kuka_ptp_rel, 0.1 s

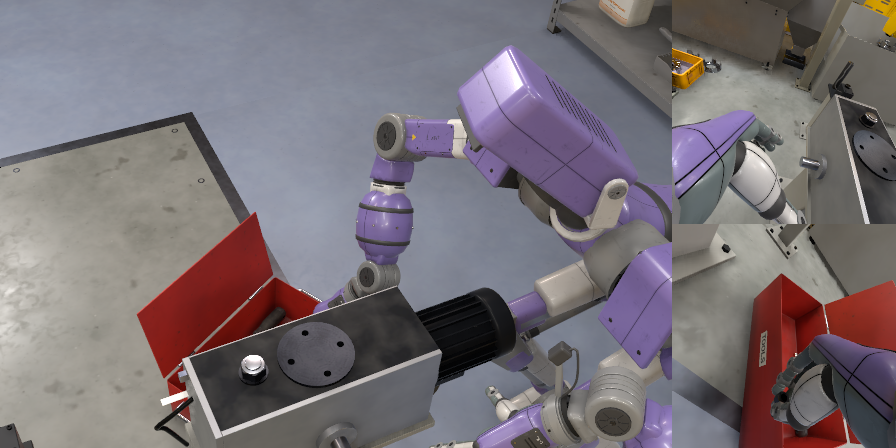R joints 73 63 -92 94 -7 -47 91, 406 -376 176, -16 -28 -95, 99 -6 -15, 7, tips 15 36 124, 24 59 126, 5 58 125, -10 43 56. L joints 59 71 11 144 81 -75 96, 489 177 676, 7 -74 -66, -91 -33 27, 96, tips 15 12 123, 21 -106 124, 4 -106 125, -13 -107 122. Torso joints 4. Camera 959 648 1690, -33 -62 -71, -90 43 4

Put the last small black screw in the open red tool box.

R: PTP_REL {A1 0.93, A2 1.66, A3 0.66, A4 -1.09, A5 3.21, A6 2.45, A7 -1.38}
R: GRIP(0.0)
